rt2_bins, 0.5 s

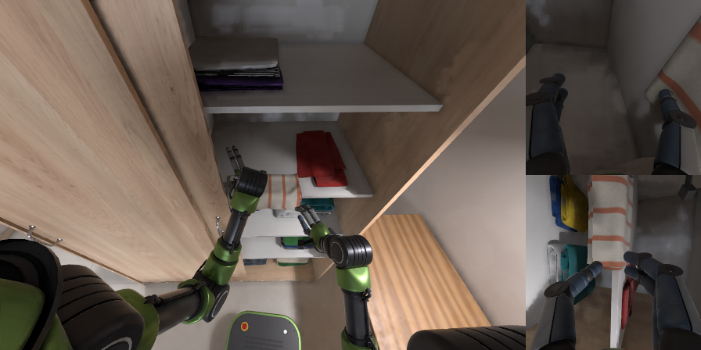R 460 -96 1245, 83 47 -29, 25 14 96, 30, tips 0 -24 146, 12 23 147, -12 23 147. L 604 167 1318, 85 47 -26, -23 -13 -97, 126, tips 0 75 145, 12 -74 146, -12 -74 146. Base. Head 6 49. Camera 110 7 1847, 65 7 -75, 10 -99 0

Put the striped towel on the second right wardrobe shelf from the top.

0 128 128 128 128 128 128 195 128 128 128 128 128 128 128 128 128 128 128 128 128 128 128 0 128 128 128 128 128 128 128 128 128 128 128 128 128 128
